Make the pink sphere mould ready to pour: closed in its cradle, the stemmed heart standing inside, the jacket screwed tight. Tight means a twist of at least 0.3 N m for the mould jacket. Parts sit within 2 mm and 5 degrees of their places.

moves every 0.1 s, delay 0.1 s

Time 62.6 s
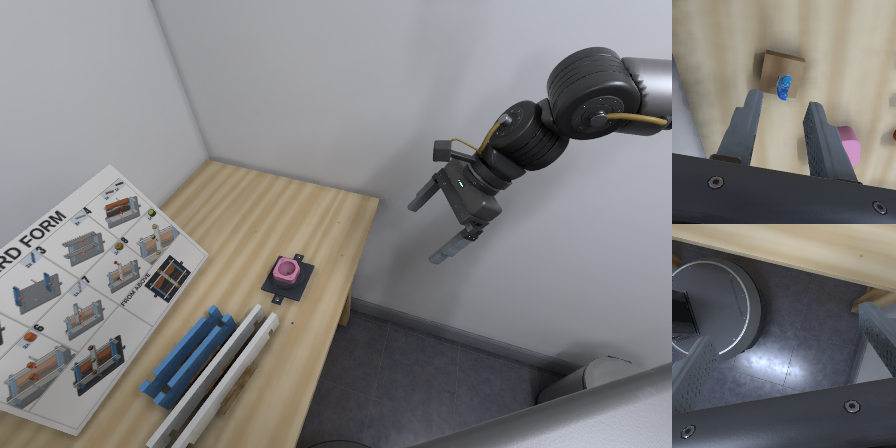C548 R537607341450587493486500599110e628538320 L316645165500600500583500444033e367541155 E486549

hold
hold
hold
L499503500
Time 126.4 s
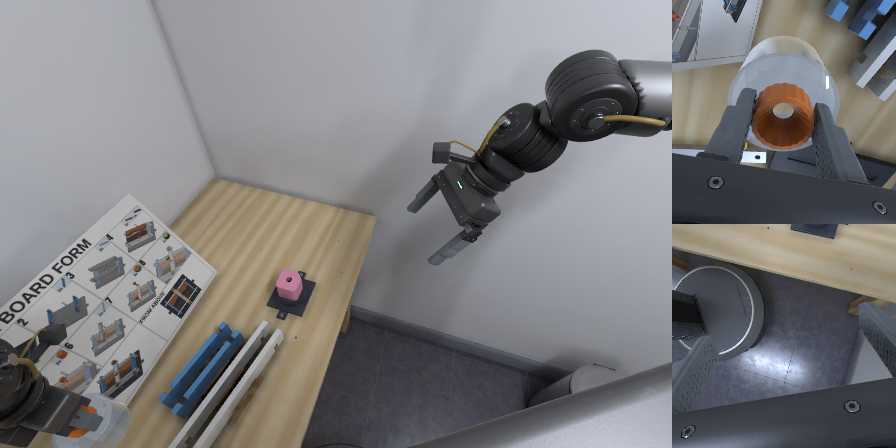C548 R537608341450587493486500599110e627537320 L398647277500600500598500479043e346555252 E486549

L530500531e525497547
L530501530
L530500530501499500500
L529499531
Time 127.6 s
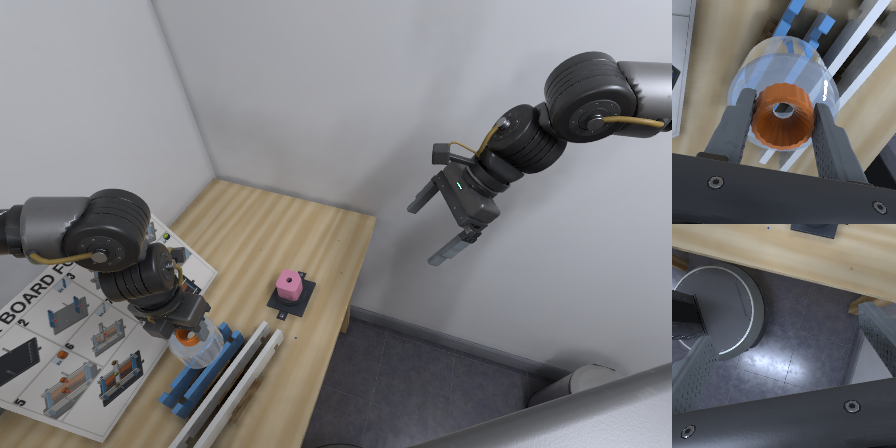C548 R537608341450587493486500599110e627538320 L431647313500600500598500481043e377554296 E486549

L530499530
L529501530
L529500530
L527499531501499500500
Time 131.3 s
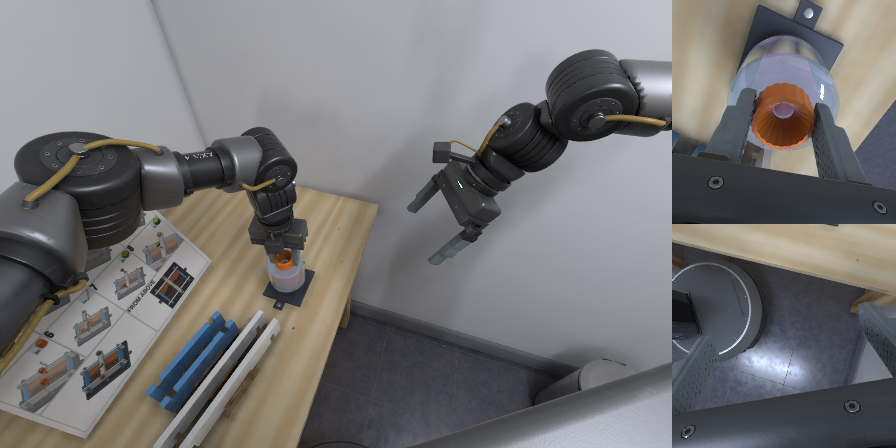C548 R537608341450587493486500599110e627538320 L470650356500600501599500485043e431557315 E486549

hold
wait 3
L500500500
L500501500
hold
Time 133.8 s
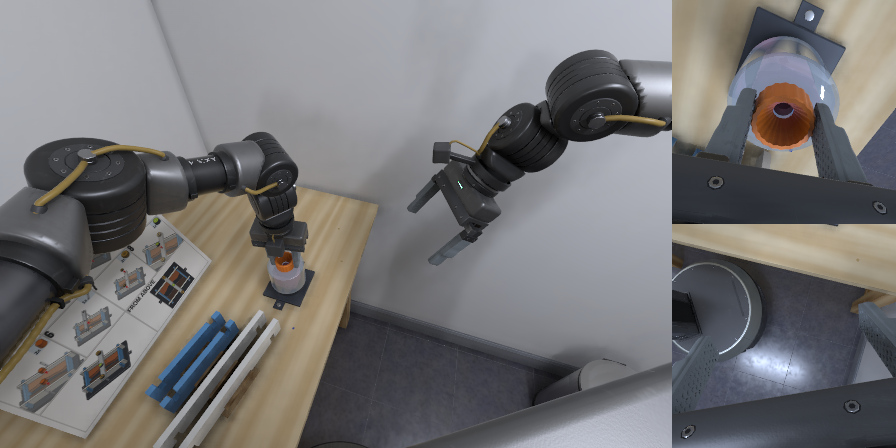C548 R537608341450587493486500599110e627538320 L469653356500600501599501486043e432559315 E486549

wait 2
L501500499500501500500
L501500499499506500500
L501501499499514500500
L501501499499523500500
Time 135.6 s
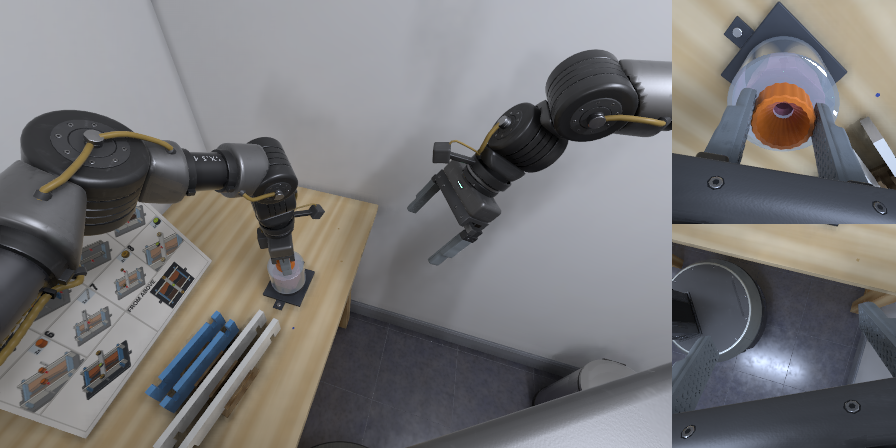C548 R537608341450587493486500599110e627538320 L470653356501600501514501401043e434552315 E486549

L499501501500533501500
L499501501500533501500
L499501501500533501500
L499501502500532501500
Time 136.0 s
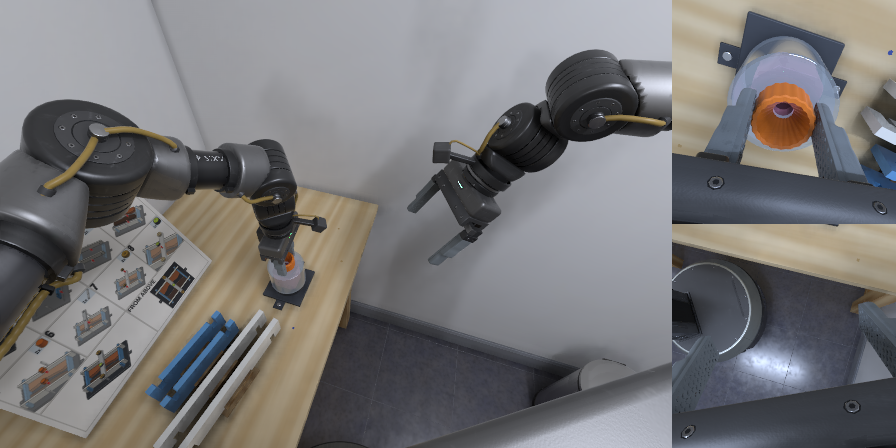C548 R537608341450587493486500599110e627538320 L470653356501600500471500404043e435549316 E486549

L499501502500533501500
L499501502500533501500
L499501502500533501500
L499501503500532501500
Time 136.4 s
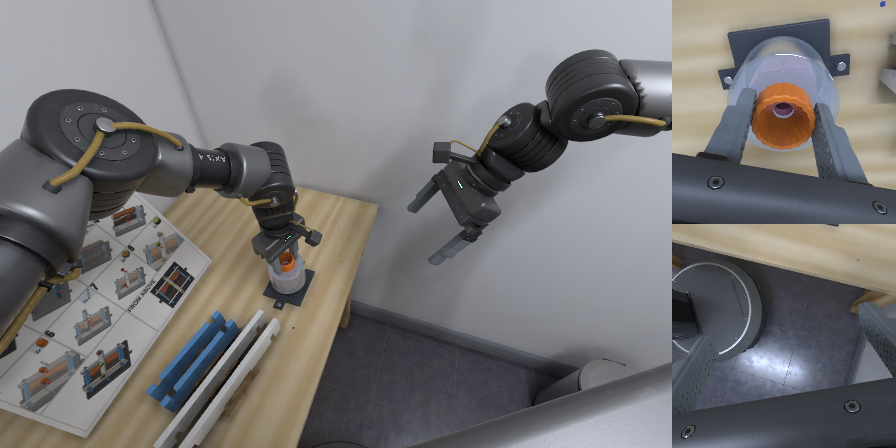C548 R537608341450587493486500599110e627538320 L470653356501600500433500426043e437546316 E486549

L499501503501532501500
L499501503501533501500
L500501503501533501500
L500501503501533501500
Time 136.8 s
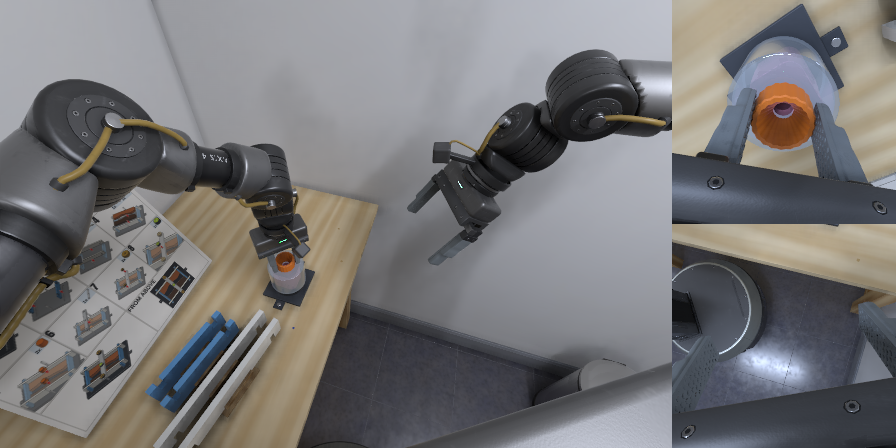C548 R537608341450587493486500599110e627538320 L470653355501600500408500460043e439544315 E486549

L500501503501532501500
L500501503501532501500
L501500504501533501500
L501501504501533501500
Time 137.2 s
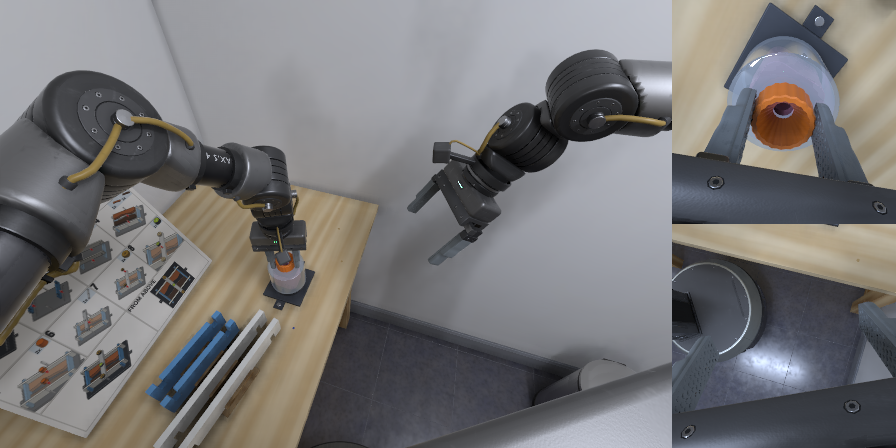C548 R537608341450587493486500599110e627538320 L470653355500600499400500502043e442542315 E486549

L501501504501533500500
L501500504501533500500
L502500503501533500500
L502501503501533500500
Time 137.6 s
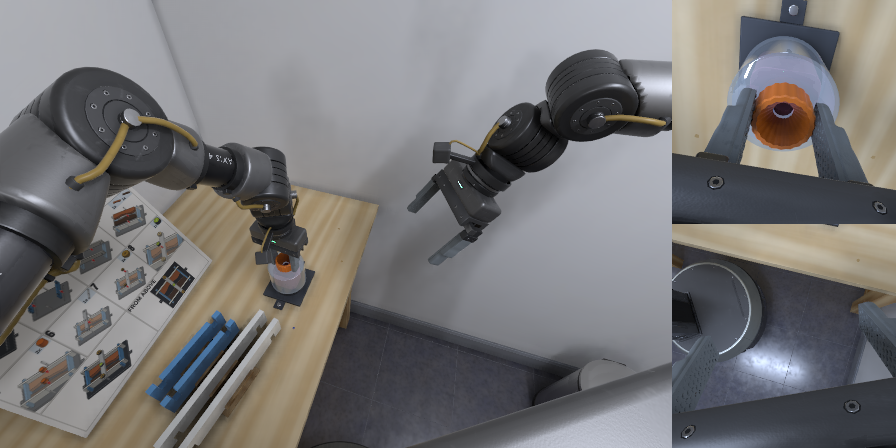C548 R537608341450587493486500599110e627538320 L469653355500600499410500544043e443540315 E486549

L502501503501533500500
L502500503501533500500
L503500503501533500500
L503500503501533500500
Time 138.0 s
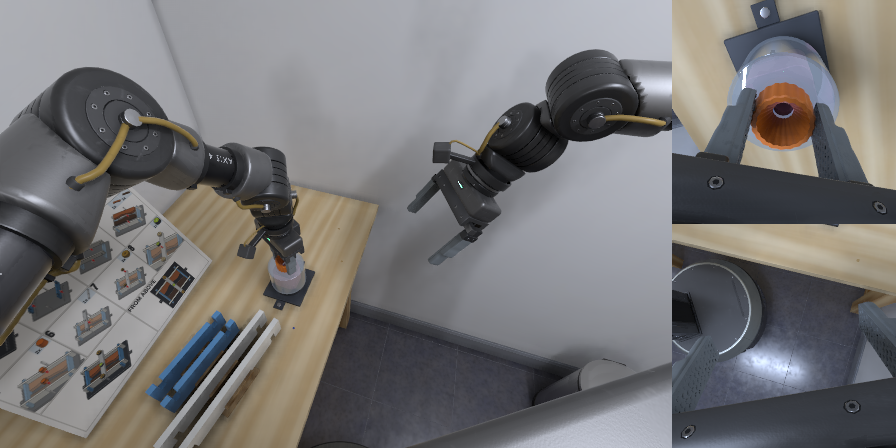C548 R537608341450587493486500599110e628538320 L469653355500600499437500578043e444540315 E486549

L503501503501533500500
L503501502501533500500
L503500502501532500500
L503500502501532500500
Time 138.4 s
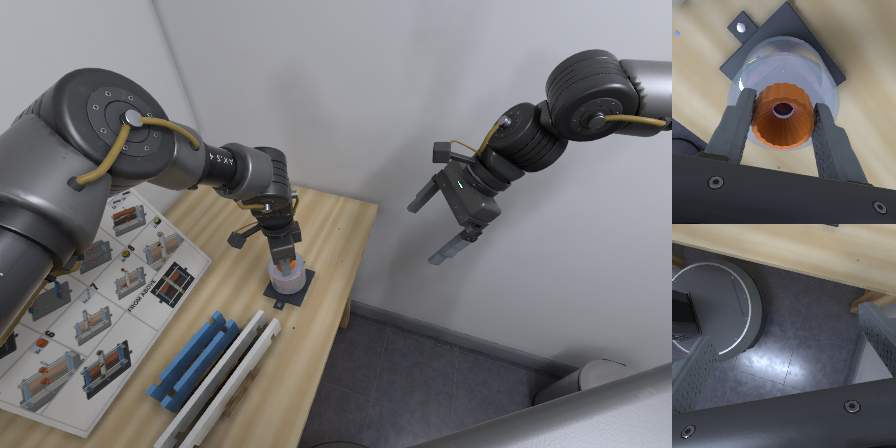C548 R537608341450587493486500599110e628538320 L469653356499600499475500597043e444541315 E486549

L503501502501533500500
L504501501501533499500
L504500501501533499500
L504500501501533499500
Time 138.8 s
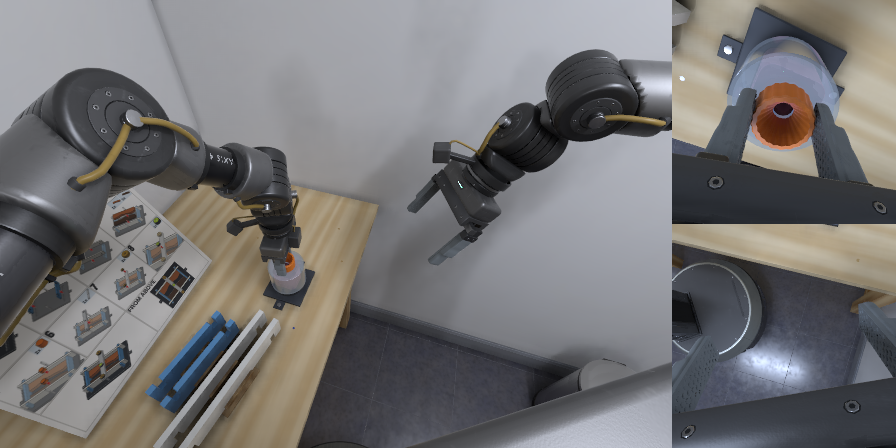C548 R537608341450587493486500599110e628538320 L469653356499600500518500598043e444541315 E486549

L504501501501532499500
L504501500500527499500
L503500500500520499500
L503500500500511499500
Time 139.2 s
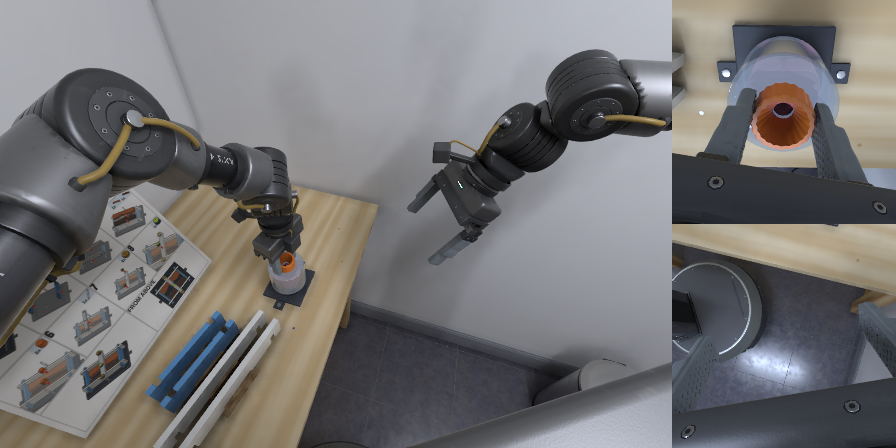C548 R537608341450587493486500599110e627538320 L469653356499600500554500584043e444541314 E486549

hold
hold
L500499500500500500500
hold
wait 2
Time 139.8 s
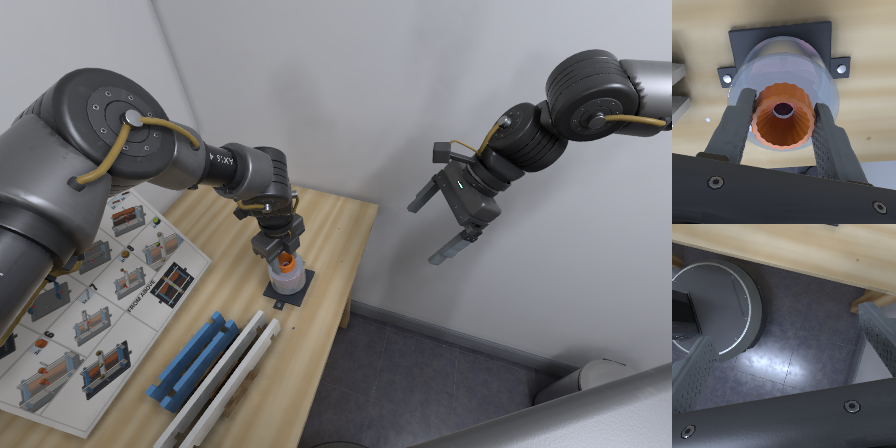C548 R537608341450587493486500599110e627538319 L469653356499600500560500580043e444541314 E486549

hold
L500500500500500500516
hold
hold
hold
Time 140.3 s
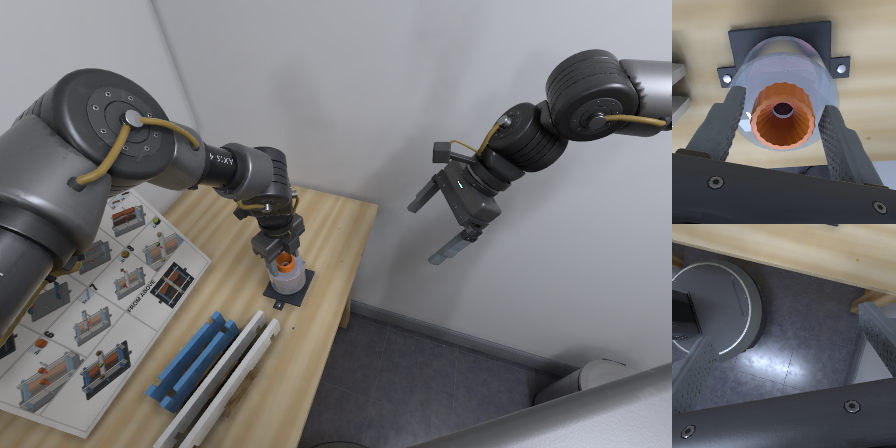C548 R537608341450587493486500599110e627538320 L469653356499600500560500580059e443541314 E486549

L501500500500495500500
L502500499500485499500e492507501
L503501499501472499500e481517503
L502501500501460499500e474529503
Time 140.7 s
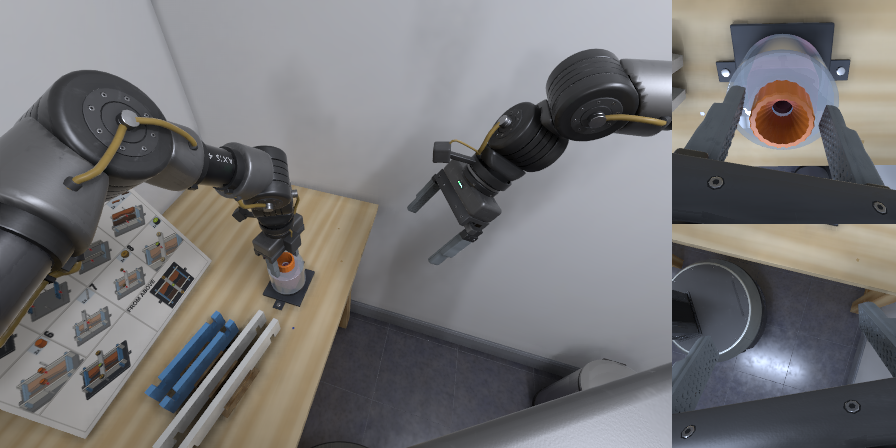C548 R537607341450587493486500599110e627538320 L469653356500600500550500587059e443541315 E486549

L500500500500451500500e477535503
L498501499499446500500
L500499499500446500500
L501500500500446500500
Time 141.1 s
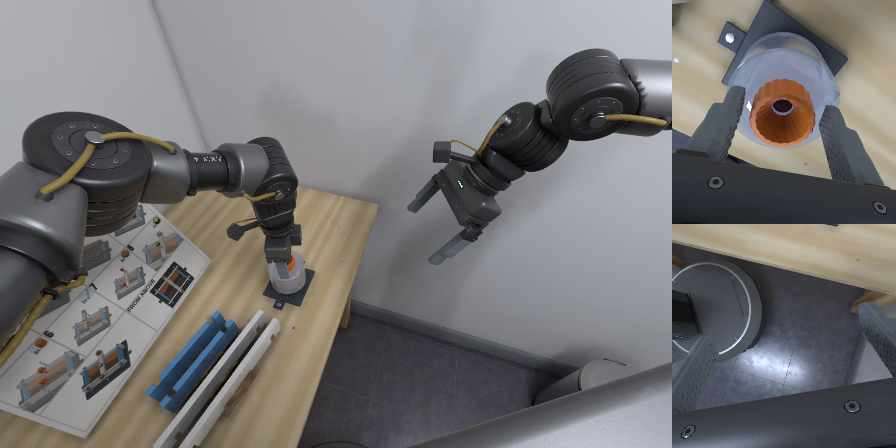C548 R537608341450587493486500599110e628538319 L470653356500600500488500599059e434552315 E486549

L501500499500447500500
L500500500500446500500
L499500500500446500500
L499500500500446500500
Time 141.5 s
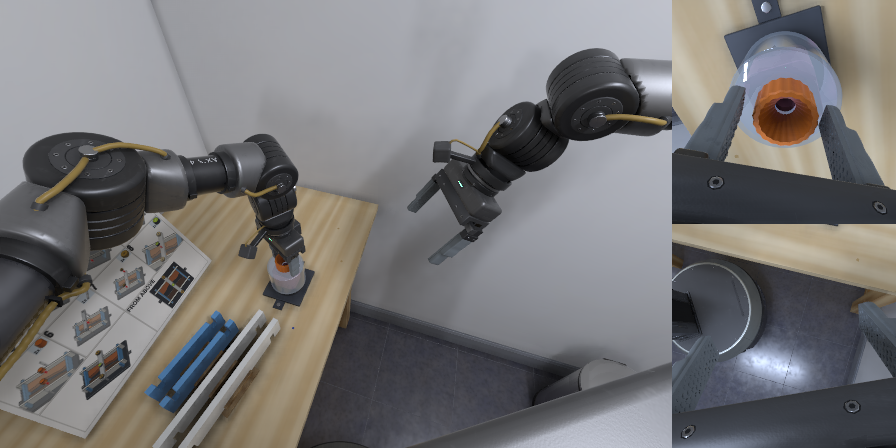C548 R537608341450587493486500599110e627538320 L470653356500600500426500568059e432557315 E486549

L499501500500446500500e500507500
L500500500500446500500
L501500500500446500500e502498500
L500500500500445500500
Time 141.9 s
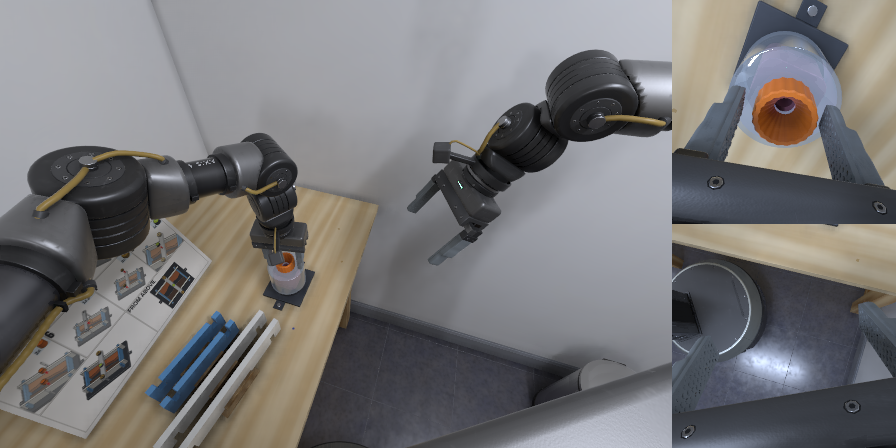C548 R537608341450587493486500599110e627538320 L470654356500600500400500503059e431561314 E486549

L500499500500446500500e500498500
L499500499500446500500e499499500
L500499500500447500500
L500499500500446500500e502500501
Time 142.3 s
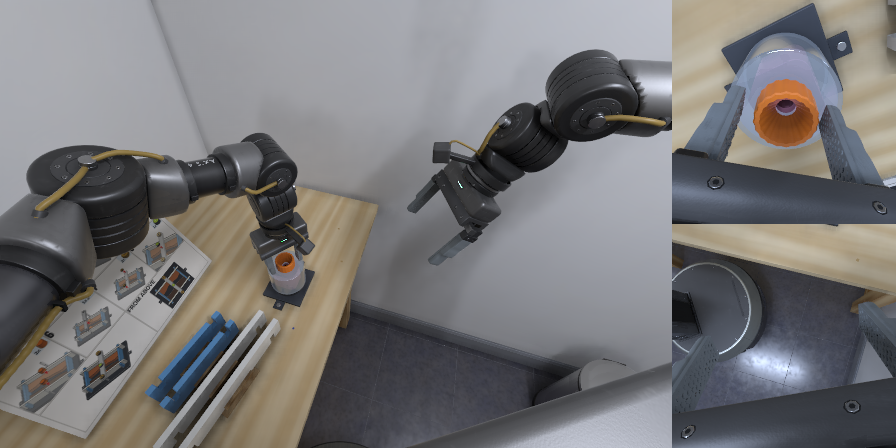C548 R537608341450587493486500599110e627538320 L470653356500600500422500437059e431561314 E486549

L500500500500446500500e501499500
L500500500500445500500e500497500
L500501500500445500500e500501499
L499500500500446500500e500500500
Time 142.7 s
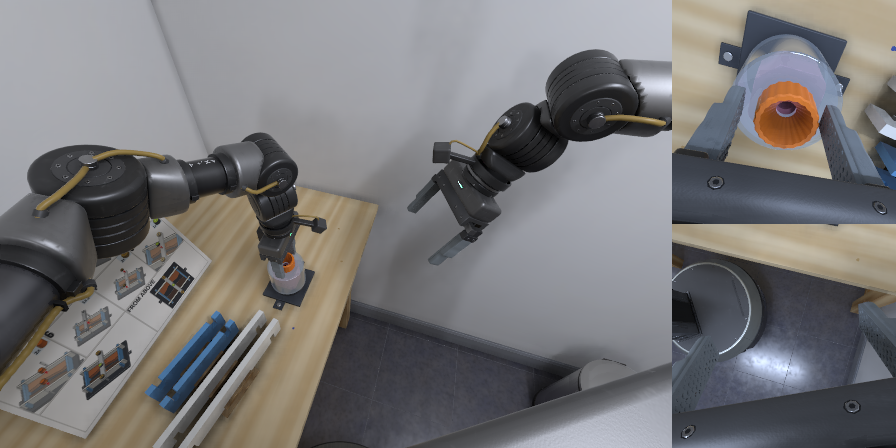C548 R537608341450587493486500599110e627538320 L470653356500600500482500402059e432561315 E486549

L499500500500446500500e499500499
L500500499500446500500e499500499
L500500499500445500500e499500499
L500500499500446500500e499499499
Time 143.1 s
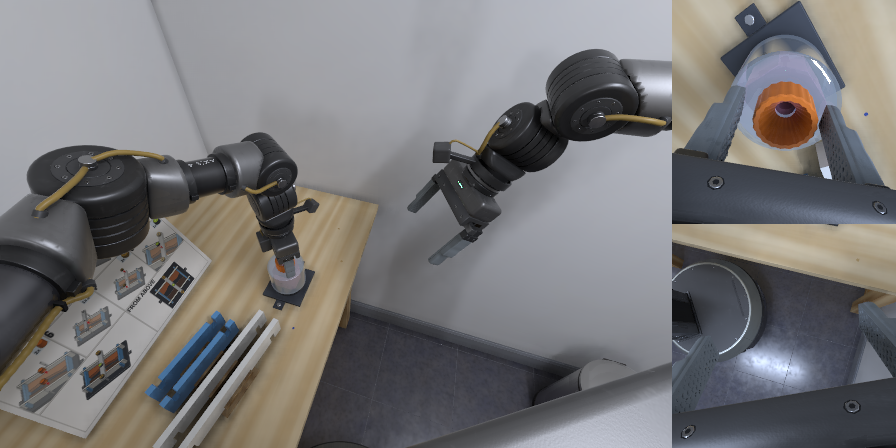C548 R537608341450587493486500599110e627538320 L470653356500600500551500414059e432561314 E486549

L500500500500446500500e500499499
L500499500500446500500e501498500
L500499500500450500500
L500500499500459500500
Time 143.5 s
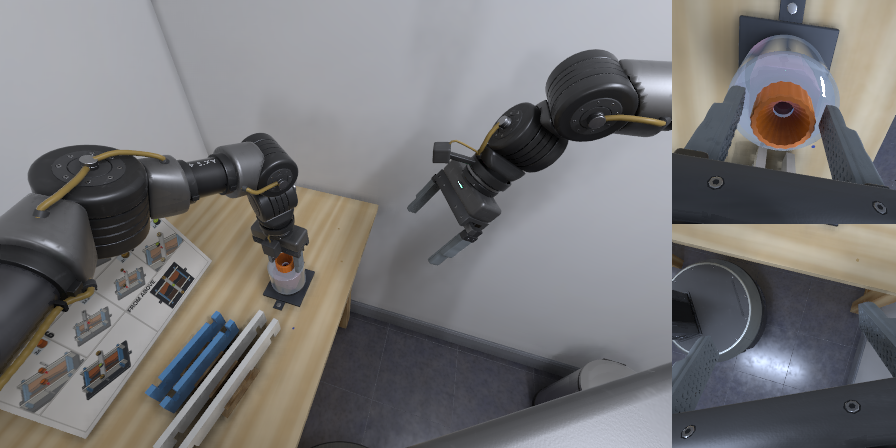C548 R537608341450587493486500599110e627538320 L470653356500600500595500467059e432561315 E486549

L500501499500472500500e499504499
L500501499500486500500
L500500500
hold
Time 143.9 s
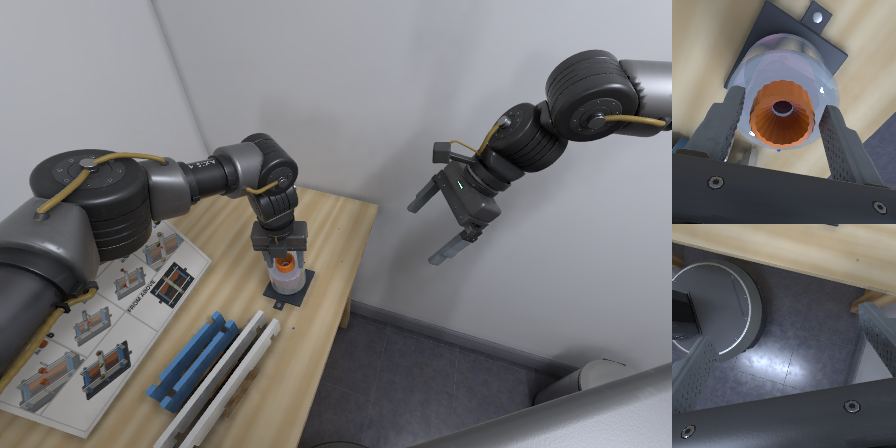C548 R537608341450587493486500599110e627538320 L470654356500600500600500500059e432562314 E486549

hold
L499500501500500500496
L499500501500500500460
L499500501500500500460
L500499500500500500460
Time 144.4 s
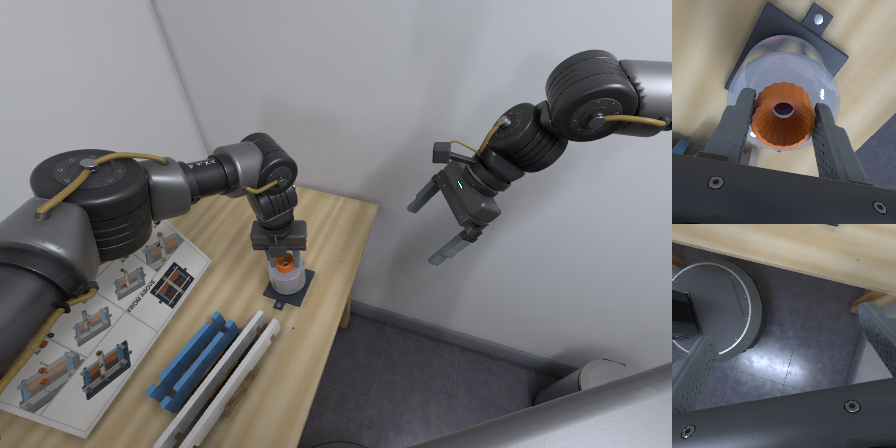C548 R537608341450587493486500599110e627538320 L469654356500600500600500500044e432562314 E486549

L500499500500500500490
L500499500500500500490
L500499500500500500490
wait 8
L500498500500506500500
L500498500500512500500
L500498500500521500500
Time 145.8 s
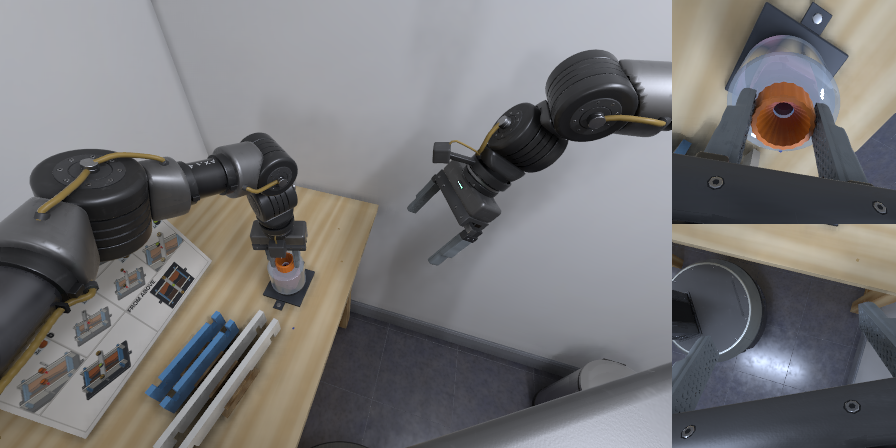C548 R537608341450587493486500599110e627538320 L469653356500600500600500496044e432562314 E486549

L500498500500526500500
L500498500500529500500
L499498500500530500500
L499498500500531500500
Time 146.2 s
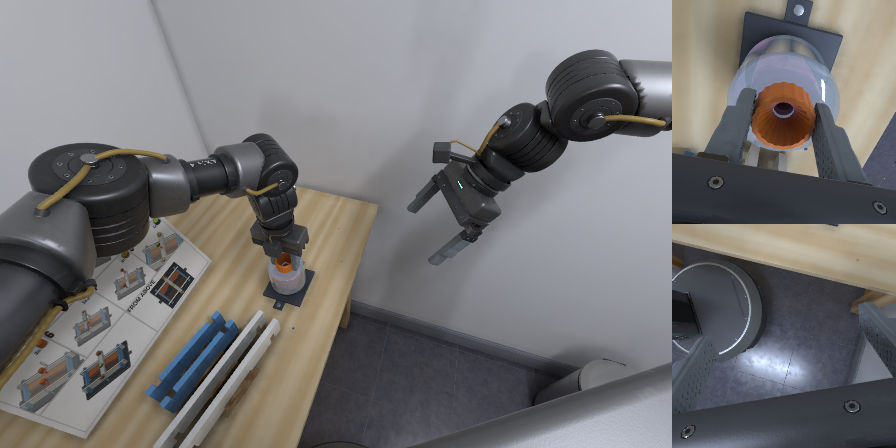C548 R537608341450587493486500599110e627538320 L470654356500600500593500463044e432560315 E486549

L499498500500530500500
L499498501500530500500e502489500
L499498501500530500500
L499498502500530500500
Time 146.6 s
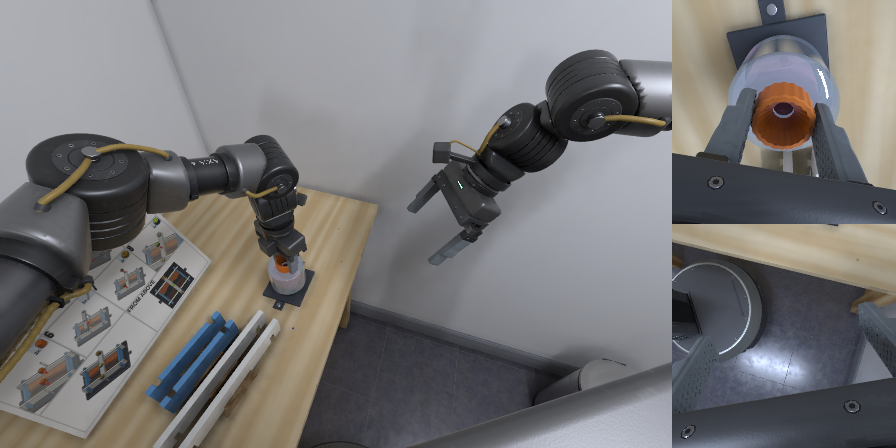C548 R537608341450587493486500599110e627538320 L470654356500600500571500430044e432558315 E486549

L499498502500531500500
L499498502500531500500
L499498502500531500500
L499498502500530500500
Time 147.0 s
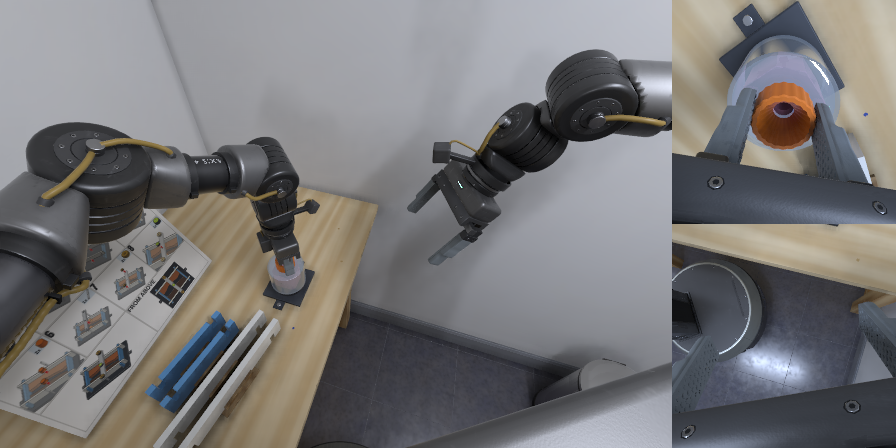C548 R537608341450587493486500599110e627538320 L470654356500600500538500407044e434555315 E486549

L498498502500530500500
L498498502500530500500
L498498502500530500500e500497500
L498498503500530500500e499502500
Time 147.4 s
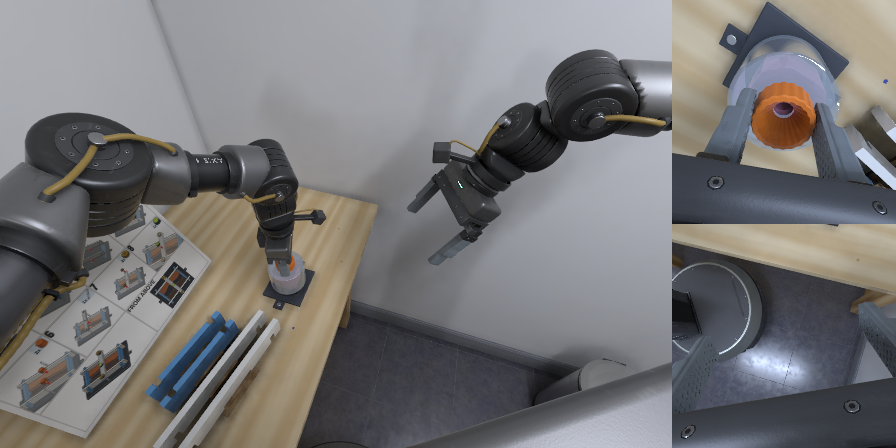C548 R537608341450586493486500599110e627538320 L470654356500600500499500400044e434552315 E486549

L498498503500530500500
L498498503500531500500e499501499
L498498503500530500500
L498498503500530501500e501501500
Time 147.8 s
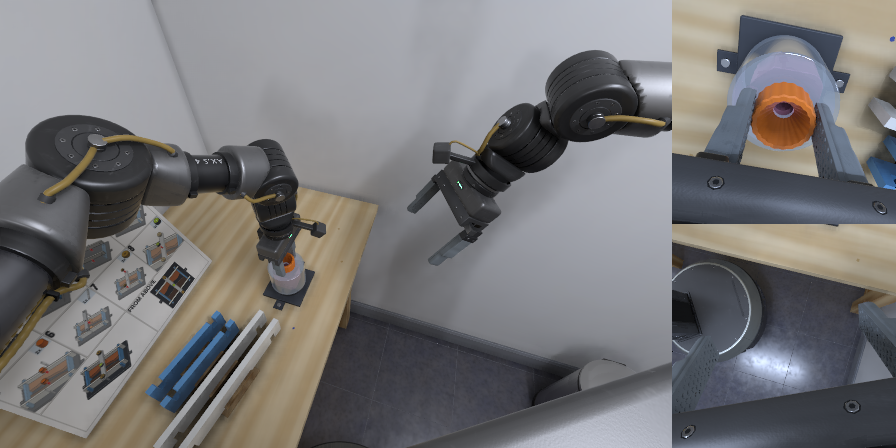C548 R537608341450587493486500599110e627538320 L470654356500600500460500408044e434553316 E486549

L498498504500530501500
L498498504500530501500
L499498504500530501500e503500500
L499498504500530501500
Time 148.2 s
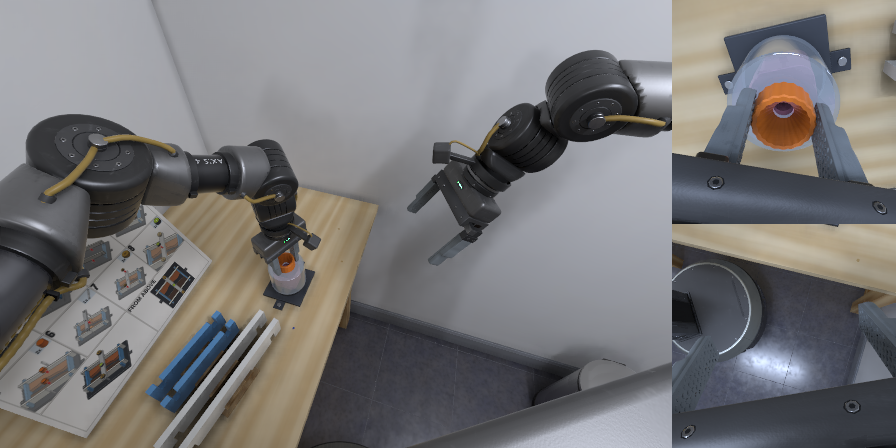C548 R537608341450587493486500599110e627538320 L470654356500600500428500431044e434553316 E486549

L499498504500530501500e501502500
Re500497501 L499498504501530500500e502499500
L499499504501530500500e501498501
L500498504501530500500e502498501
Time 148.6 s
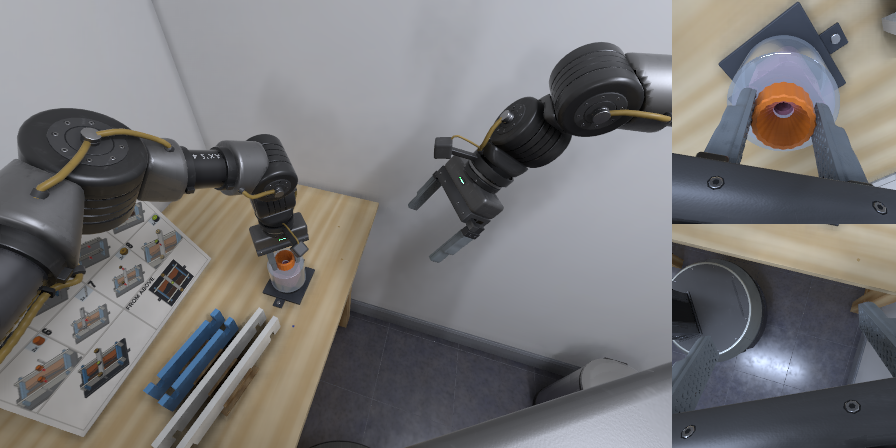C548 R537607341450587493486500599110e627538320 L470653355500600500406500465044e434552316 E486549

L500498504501530500500e501498500
L500498504501530500500e499501500
L500498504501531500500e500498500
L500498504501530500500e500499501
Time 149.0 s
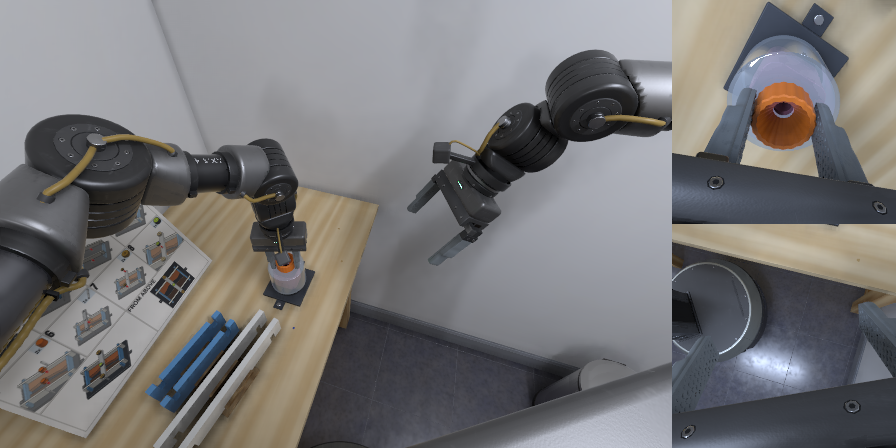C548 R537608341450587493486500599110e627538320 L470654355500600500400500504043e434553315 E486549

L500498504501530500500e500500500
L500498504501530500500
L500498505501531500500e502498501
L501498505501530500500e502499500
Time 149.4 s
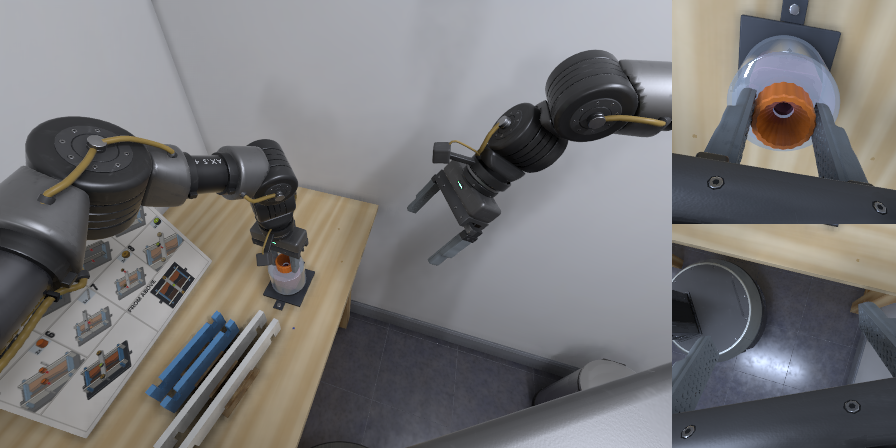C548 R537608341450587493486500599110e627538320 L469654355500600500409500543043e434553315 E486549

L501498504501530500500e501499501
L501498504501530500500e501498501
L501498504501530500500e501498501
L502498504501530500500e501501501
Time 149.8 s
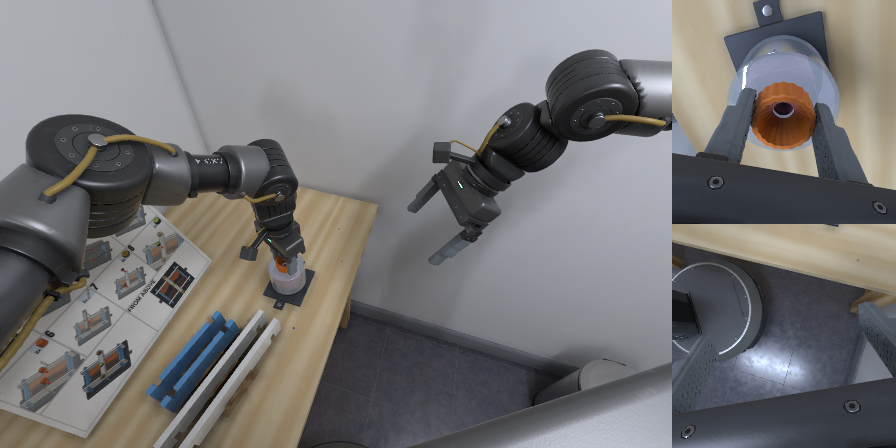C548 R537608341450587493486500599110e627538320 L469654355500600500433500574043e435553315 E486549

L502498504501530500500e501501500
L502498504501531500500e501499499
L502498504501531500500e501500500
L502498503501530500500
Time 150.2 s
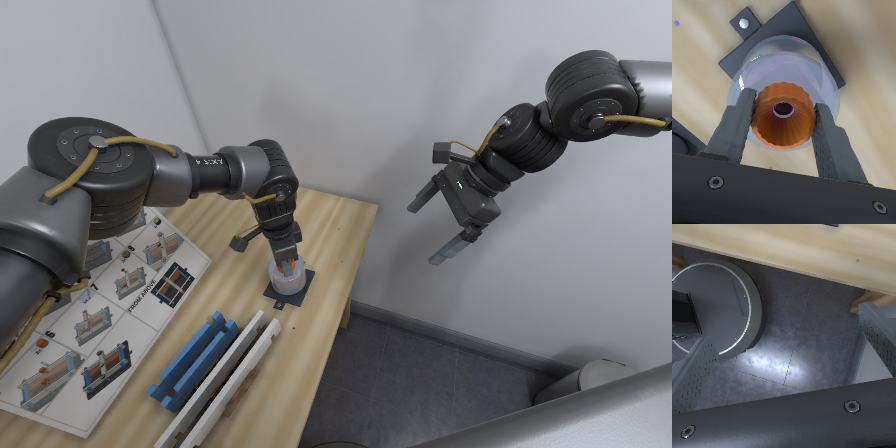C548 R537608341450587493486500599110e628538320 L469654356500600500468500595043e435553315 E486549

L502498503501530500500e501497500
L502498503501530500500e501498500
L501498503501530500500
L501498503501525500500e500499500
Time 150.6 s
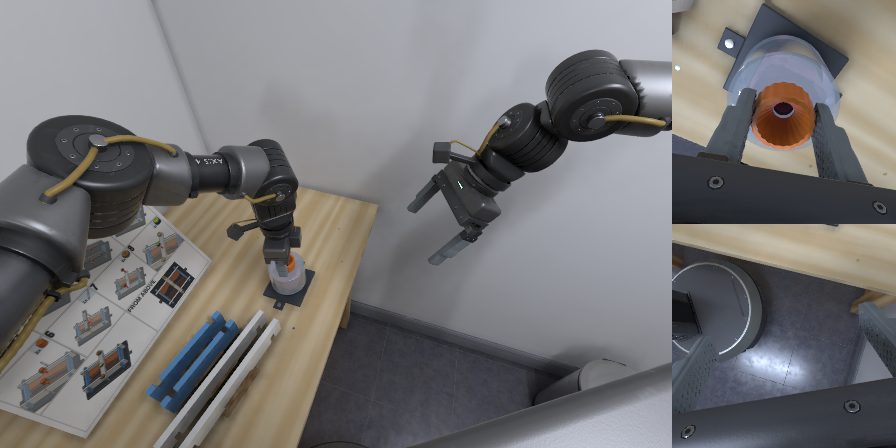C548 R537608341450587493486500599110e627538320 L469654356500600500507500600043e435553315 E486549

L501498502500519500500
L501498502500510500500e499503499
hold
hold
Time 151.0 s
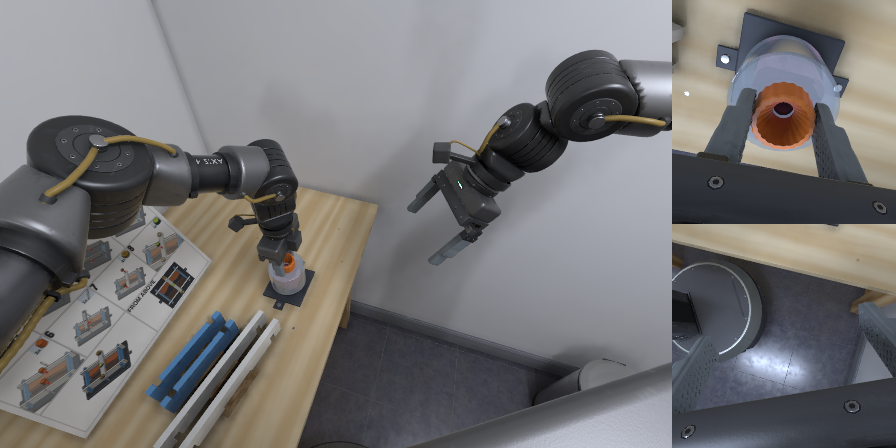C548 R537608341450587493486500599110e627538320 L469654356500600500529500596043e435553315 E486549

hold
hold
L500500500500500500500
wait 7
L500500500500500500516
hold
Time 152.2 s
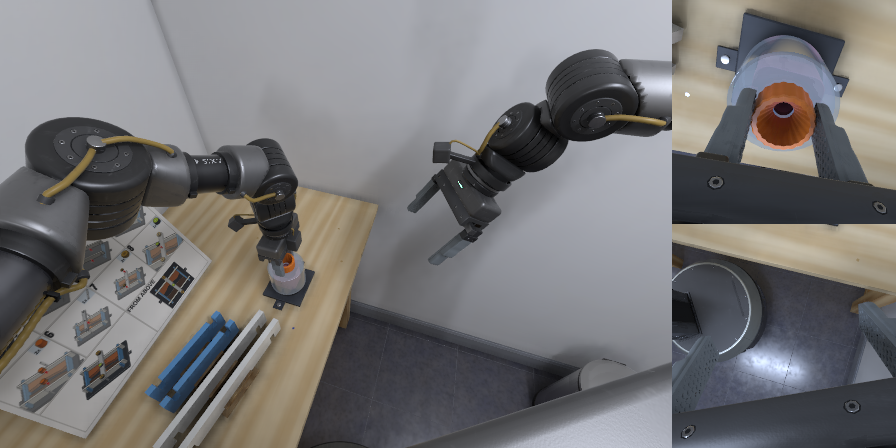C548 R537608341450587493486500599110e627538320 L469654356500600500529500596043e434554315 E486549

hold
hold
L500500500500497500500
L501499501500488500500
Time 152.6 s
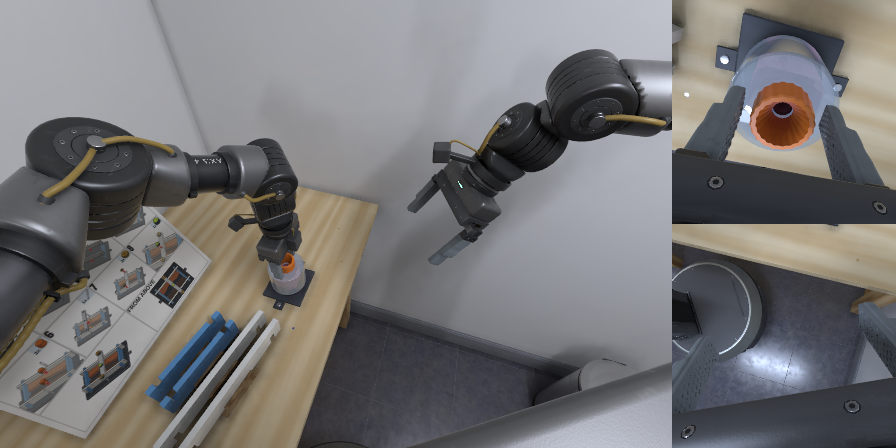C548 R537608341450587493486500599110e627538320 L469654356500600500529500596059e434554315 E486549

L501498501500476500500
L501498501500462500500
L500499501501452500500
L500500500501446500500
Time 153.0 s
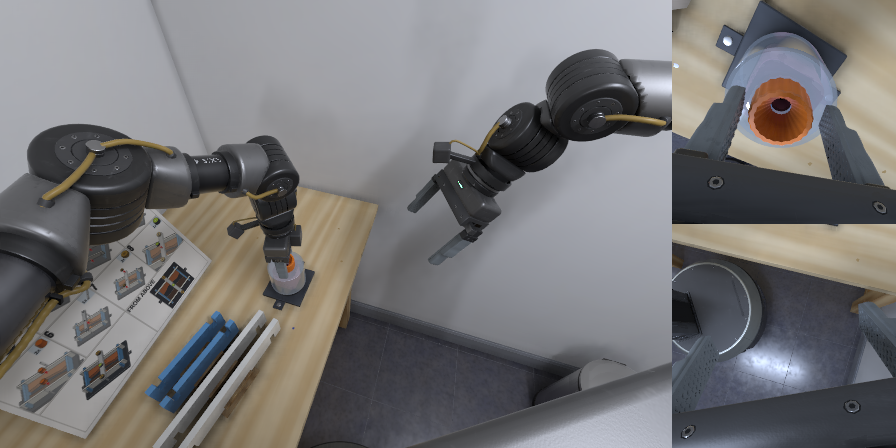C548 R537608341450587493486500599110e627538320 L469653356500600500494500600059e434555315 E486549

L499501500501444500500
L499500500500444499500
L499500500500444499500e497507500
L500499500500444500500
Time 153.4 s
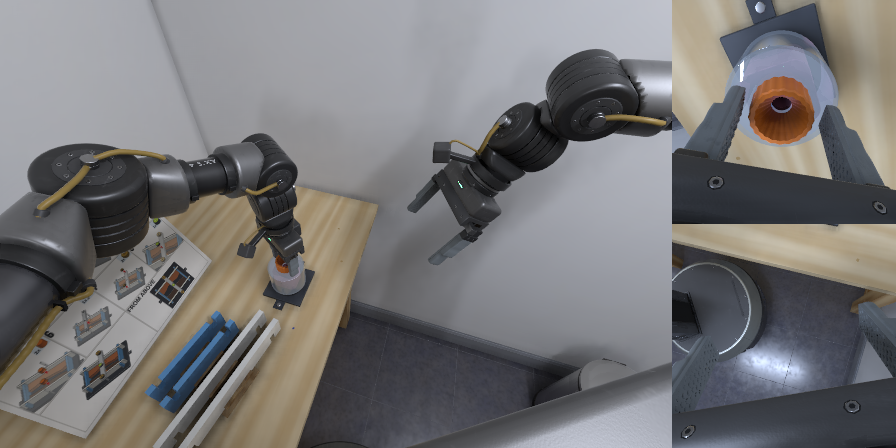C548 R537608341450587493486500599110e627538320 L469653356500600500429500570059e432561315 E486549

L500500500500444500500e502500501
L501500499500443500500e501499500
L500500500500444500500e501497500
L500500499500444500500
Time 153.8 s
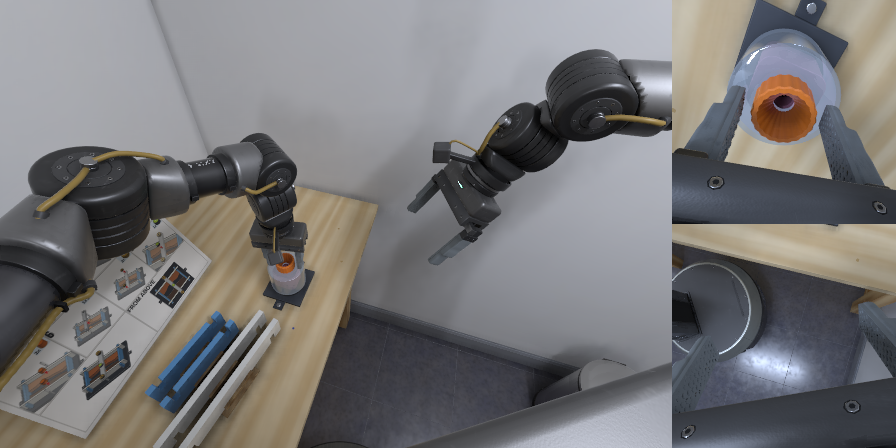C548 R537608341450587493486500599110e627538320 L469654356500600500400500504059e432561314 E486549

L499500500500444500500e500500500
L500500500500444500500e501499500
L500499500500444500500e502497501
L500499500500444500500e501498500
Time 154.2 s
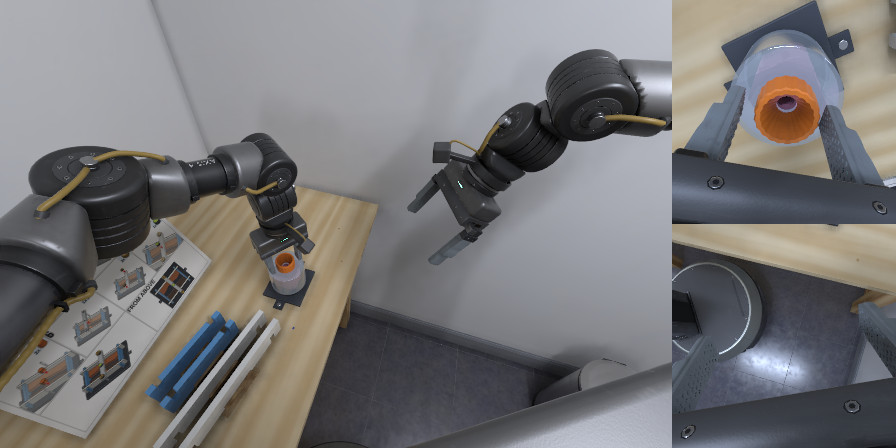C548 R537608341450587493486500599110e627538320 L470654356500600500423500436059e432561314 E486549

L499500500500444500500
L499500500500444500500e500501500
L499501499500444500500e500499500
L500500500500444500500
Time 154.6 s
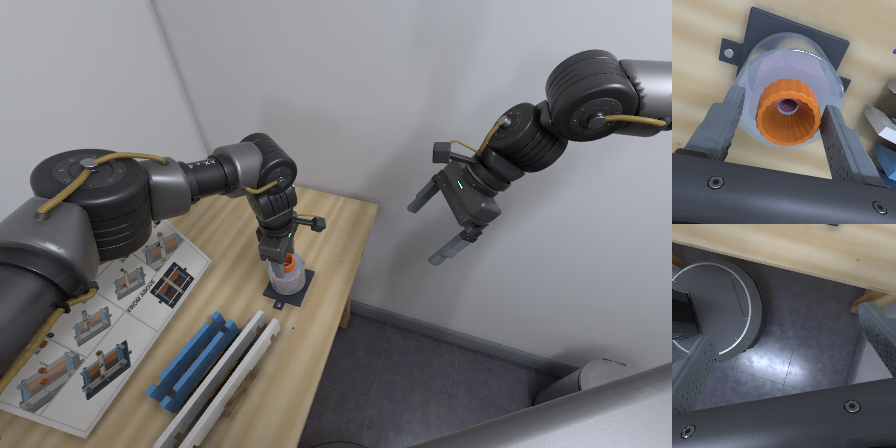C548 R537608341450587493486500599110e627538320 L469654356500600500486500401059e432562314 E486549

L501500499500444500500e500500499
L500500499500444500500e499500499
L499499500500444500500e498497499
L500500500500444499500e498500500
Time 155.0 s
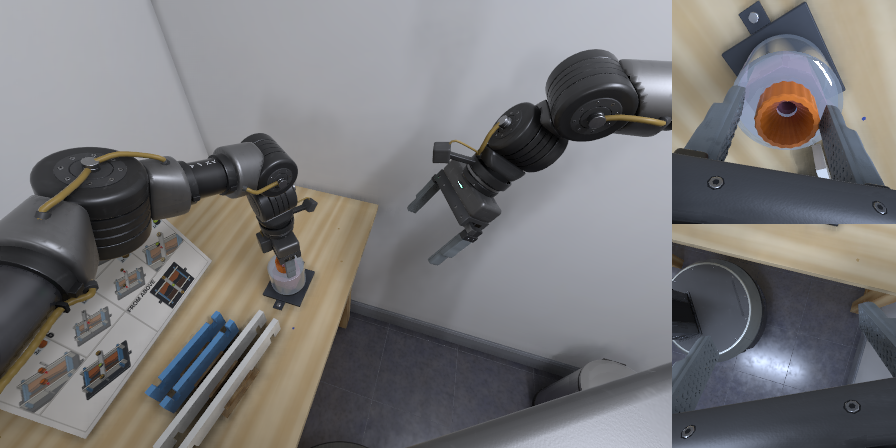C548 R537608341450587493486500599110e627538320 L469654356500600500556500417059e432561314 E486549

L500500500500444500500e500499499
L500500499500444500500e500500500
L500499499500447500500
L500500499500455500500
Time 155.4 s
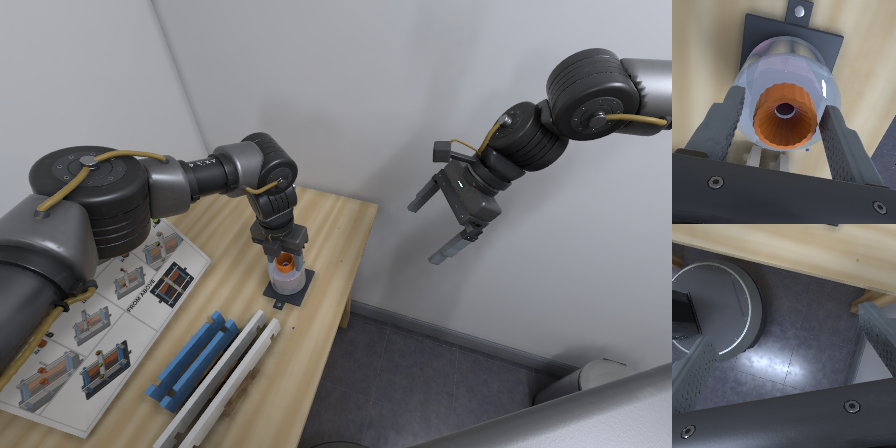C548 R537608341450587493486500599110e627538319 L469653356500600500597500476059e432561314 E486549

L500500500500467500500
L500500500500482500500
L500500500
hold
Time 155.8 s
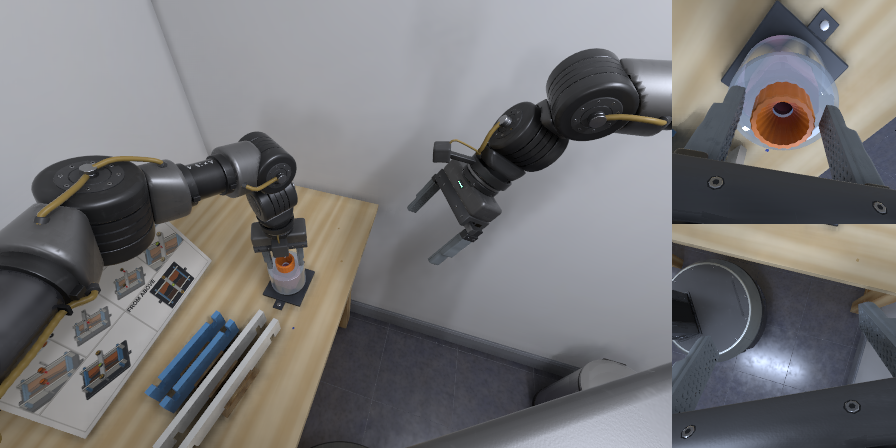C548 R537608341450587493486500599110e627538319 L469653356500600500599500515059e432564314 E486549

hold
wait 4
L500500500500500500496
L499501500
hold
